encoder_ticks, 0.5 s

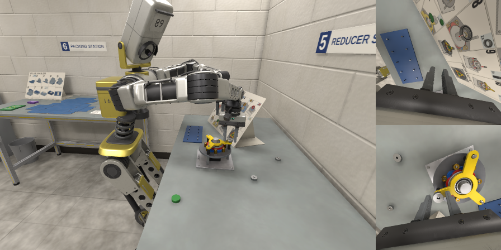R joints 103 29 -110 94 -79 76 165, 466 -113 115, 0 0 -100, -97 24 0, 34. L joints 102 38 -103 98 -81 84 119, 460 161 148, 0 0 -100, 88 -48 0, 18. Torso joints 382. Base. Camera 275 -854 485, 0 93 -38, 100 0 1
3224,2376,792,3113,1151,2909,3926,34,3214,2485,879,3159,1126,3005,3403,18,382,0,0,2048

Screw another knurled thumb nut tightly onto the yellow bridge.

3241,2410,817,3093,1167,2953,3728,39,3213,2483,879,3157,1126,3005,3403,18,382,0,0,2048
